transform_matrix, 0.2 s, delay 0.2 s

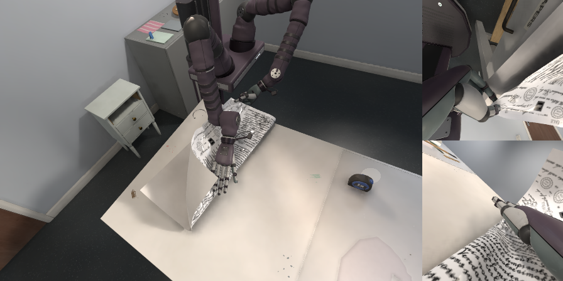R 414 -673 898, 9 -30 -95, 30 -90 31, 30, tips 62 118 83, 27 160 110, 4 167 122, -18 160 113, -41 136 96. L 249 -291 936, -56 -82 12, 21 0 98, 0, tips 12 -34 140, 16 -42 141, 7 -38 65, -9 -36 58, -23 -35 52. Camera 664 -994 1754, -40 42 -81, 83 54 -13
right matrix: 0.951 0.297 0.090 0.414 0.310 -0.903 -0.298 -0.673 -0.008 0.312 -0.950 0.898; gripper: 0.030; thumb: 0.062 0.118 0.083; index: 0.027 0.160 0.110; middle: 0.004 0.167 0.122; ring: -0.018 0.160 0.113; little: -0.041 0.136 0.096
left matrix: 0.798 0.215 -0.563 0.249 -0.575 -0.004 -0.818 -0.291 -0.178 0.977 0.121 0.936; gripper: 0.000; thumb: 0.012 -0.034 0.140; index: 0.016 -0.042 0.141; middle: 0.007 -0.038 0.065; ring: -0.009 -0.036 0.058; little: -0.023 -0.035 0.052

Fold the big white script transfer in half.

right matrix: 0.925 0.362 0.112 0.400 0.379 -0.879 -0.288 -0.681 -0.006 0.309 -0.951 0.897; thumb: 0.061 0.118 0.083; index: 0.028 0.159 0.110; middle: 0.004 0.170 0.116; ring: -0.018 0.162 0.110
left matrix: 0.799 0.215 -0.562 0.250 -0.575 -0.004 -0.818 -0.291 -0.178 0.977 0.120 0.935; thumb: 0.015 -0.044 0.137; index: 0.017 -0.033 0.137; little: -0.023 -0.035 0.053
